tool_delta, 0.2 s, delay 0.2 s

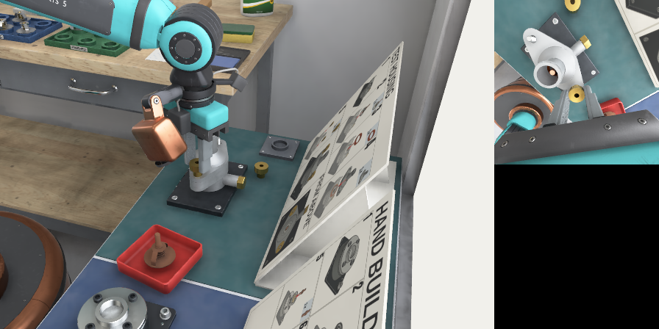R -76 472 680, 0 100 0, 74 0 -67, 27. Camera 569, 1 57 82, 100 -3 0

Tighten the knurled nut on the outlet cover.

R500500499500500501517
